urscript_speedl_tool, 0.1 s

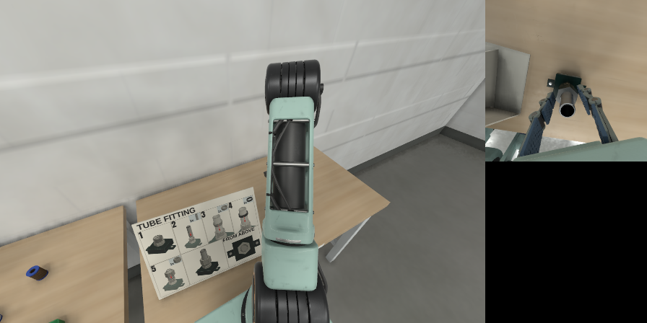R 155 711 479, 0 100 0, 60 0 80, 55. Base. Camera 788, 0 66 75, 100 0 0

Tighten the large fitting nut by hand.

speedl(in_tool([0.004, -0.002, -0.001, 0.00, 0.00, -1.94]), a=5)
rq_move(154)
set_base([0.000, 0.000, 0.00])
